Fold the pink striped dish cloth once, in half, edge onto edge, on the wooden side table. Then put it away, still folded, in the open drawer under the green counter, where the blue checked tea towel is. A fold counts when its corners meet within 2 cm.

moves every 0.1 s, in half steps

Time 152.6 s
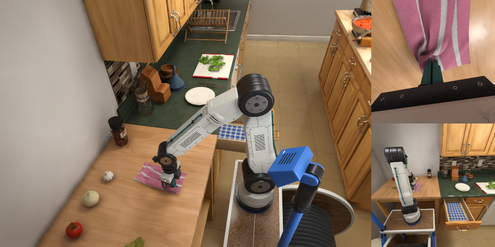C542 R466745421501600501541498591002

R500480507
hold
hold
hold
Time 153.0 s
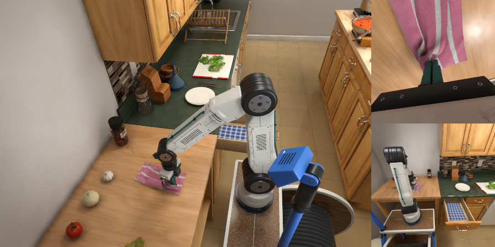C542 R466743422500600501545499589002

hold
hold
hold
hold
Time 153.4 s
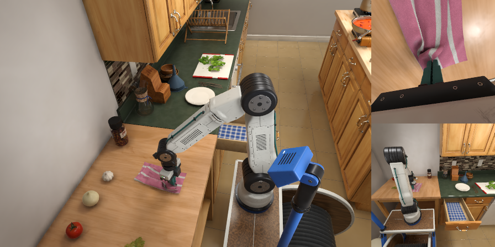C542 R466743422500600501545499589002

R509496518
R516490537500498500500
R519490547500496500500
R520494548500496500500
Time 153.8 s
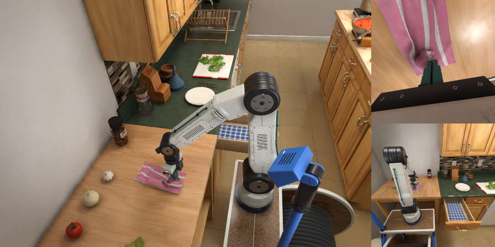C542 R469741430500600500543500590002

R523502545500496500500
R523512540
R521518534503496499500
R516520526
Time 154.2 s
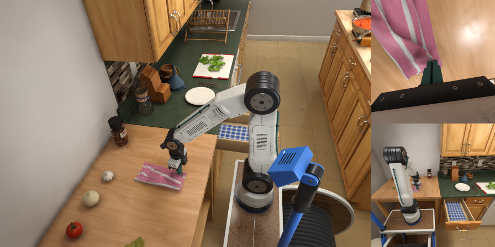C542 R474744439500600501540499592002

R510520517500498500500
R506520509500498500500
R504514505
R502504501
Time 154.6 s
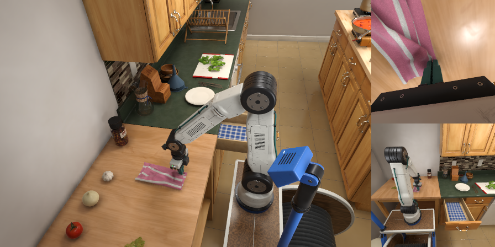C542 R475747441500600501539499592002

hold
hold
R500500500500500500515
R500500500500500500512
R500496500
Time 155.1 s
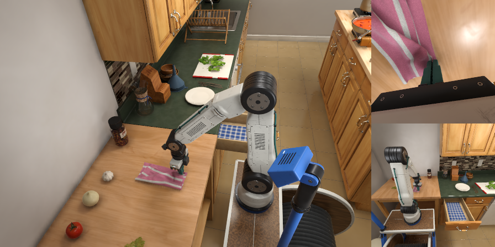C542 R475747440500600501539499592002

R500488500
R500470500
R497450501500498500508
R485440504500492500500
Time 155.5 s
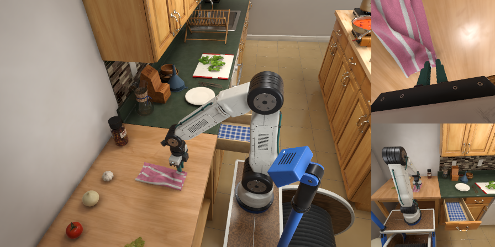C542 R474739441500600501538499593014

R469442510500484500500
R451466515498474499500
R439490518498466499500
R433502520500464500500
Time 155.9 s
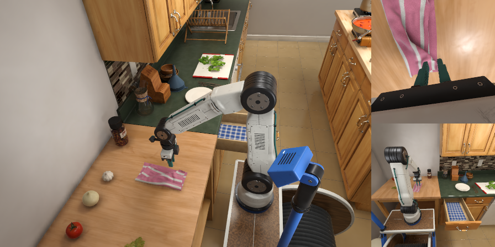C542 R463733444500600500517500599022

R431502518500464500500
R430502520500462500500
R430502520499462502500
R430502520499462502500
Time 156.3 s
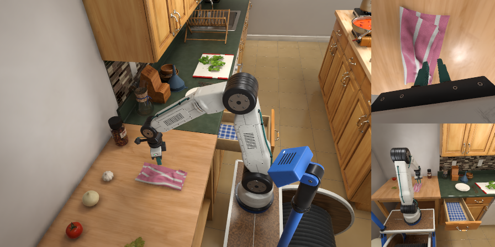C542 R447733448500600500488500599022

R430504520500464500500
R434502518500464500500
R440502517501466503500
R454502514501474503500
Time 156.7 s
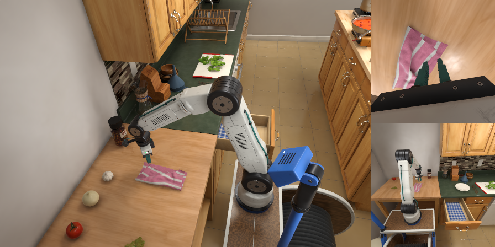C542 R433734452500600500462500593022

R469502510500484500500
R484500506500492500500
R494500501
hold
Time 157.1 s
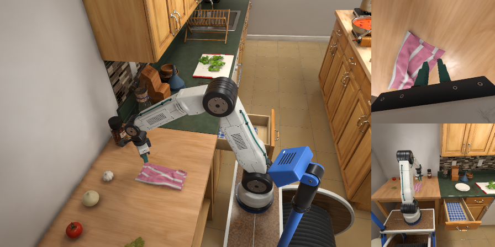C542 R430734453500600500457500590022

hold
R503506502502506501495
R505514503504514501500
R509522504506522502500
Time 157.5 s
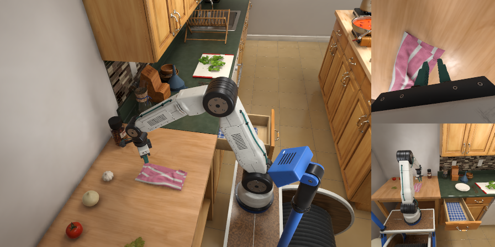C542 R431736454500600502464498593017

R511526505506526502500
R509524504506522502500
R507522505506516502500
R505524503503510502500
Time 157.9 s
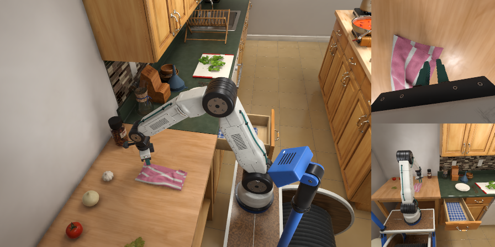C542 R433742455499600506479494597017

R503528502
R501528503
R499526502
R499518502
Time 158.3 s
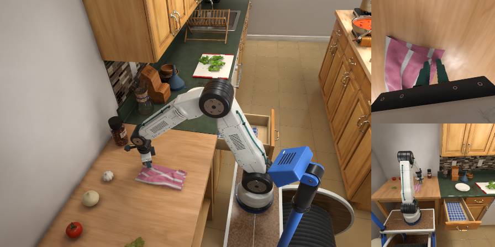C542 R433748455498600506479494598017

R500508500500500500495
R500504500
R500504500500500500491
R501502498
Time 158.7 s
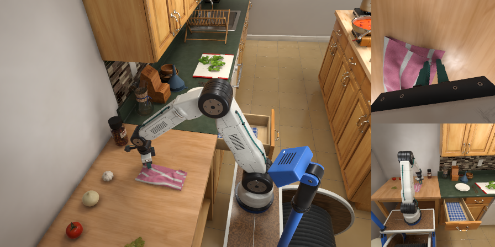C542 R433748455498600506480494598006

R502502497500500500492
R502502494503500499495
R502502494
R502502494502500501500
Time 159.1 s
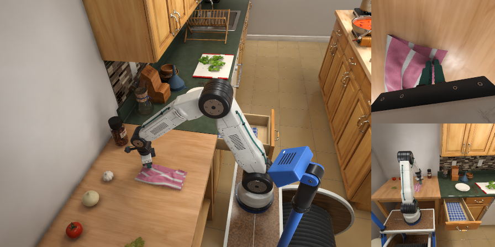C542 R433748454498600508480492598007

R502502494502500501500
R501500496
R499500497
R499498497
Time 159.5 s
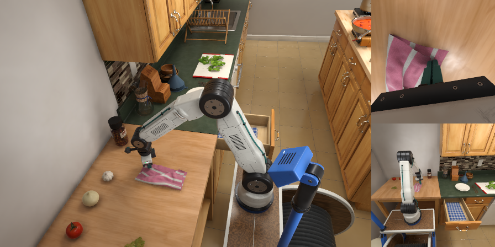C542 R433748453498600508480492598002

R500496500496500499500
R498492499489500498500
R497486498485498497500
R494478501489492498500
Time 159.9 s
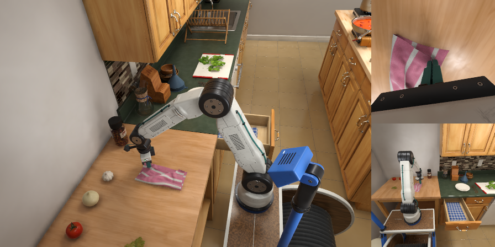C542 R433746453500600500478499598002

R491476506496486499500
R493484503500490500500
hold
hold
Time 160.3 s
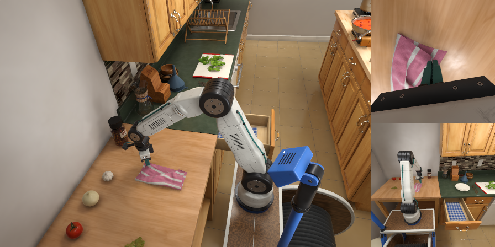C542 R431743454500600500472500596002

hold
R492492512500494500500
R484486520500486500500
R483494517500484500500
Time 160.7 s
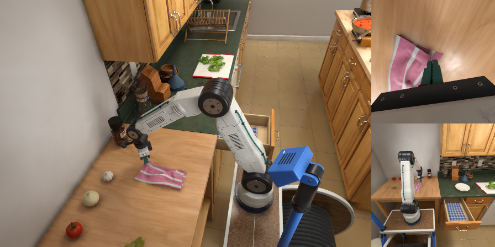C542 R429741456500600500466500594002

R483506515500486500500
R486516513500486500500
R490518508500488500500
R495512504
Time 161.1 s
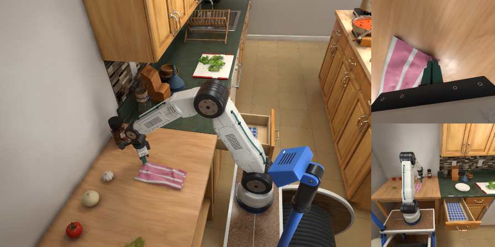C542 R426745458500600500458500591002

hold
hold
hold
R500506500
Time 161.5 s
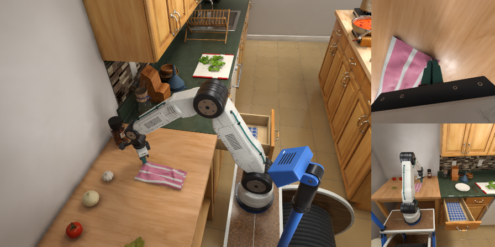C542 R426745459500600500458500591002

R498514499
R498514499500498500500
R500510500500498500516
hold
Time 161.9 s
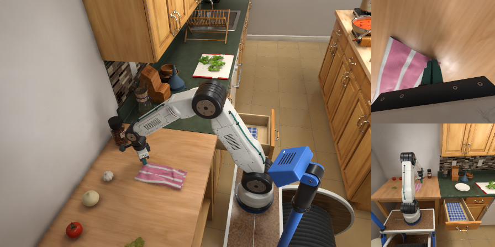C542 R426748459500600500457500590002

hold
hold
hold
hold
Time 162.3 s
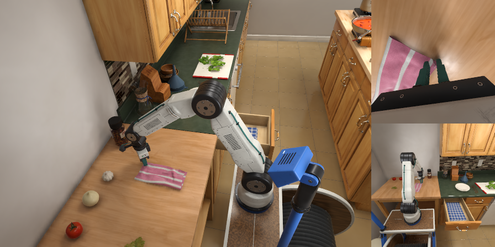C542 R426748459500600500457500590018

hold
hold
hold
hold
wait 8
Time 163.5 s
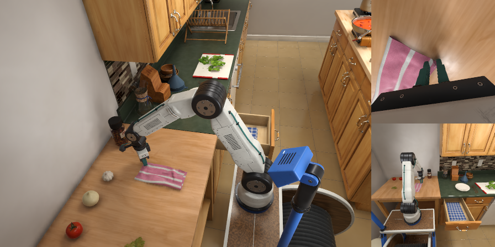C542 R426748459500600500457500590018

hold
hold
hold
hold
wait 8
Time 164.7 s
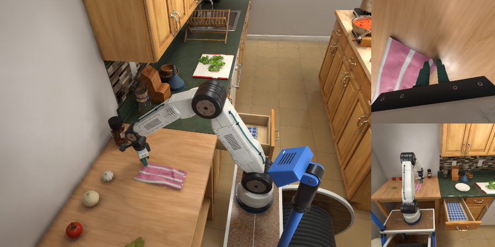C542 R426748459500600500457500590018

hold
hold
hold
hold
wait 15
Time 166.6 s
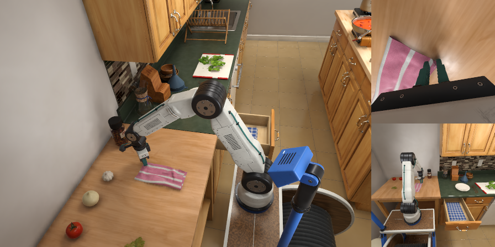C542 R426748459500600500457500590018

hold
hold
R499494504
R496490509
